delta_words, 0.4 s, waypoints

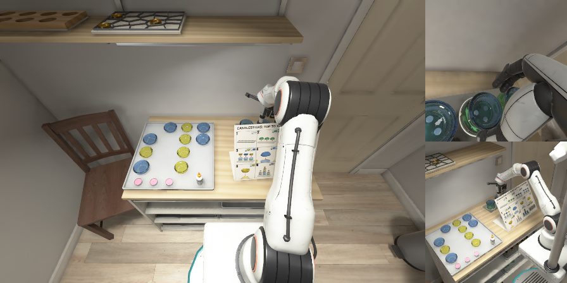R 326 728 773, 0 100 0, 64 0 77, 96, tips 21 7 176, 34 125 178, 9 125 178, -14 57 94, -30 56 85. Base. Head 0 50. Camera 828, 0 77 64, 100 0 0

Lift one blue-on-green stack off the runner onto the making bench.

R right 1 down 30 near 1 tipright 1 open 1t500500500i500500500m500500500r500500500l501500499 B500500500
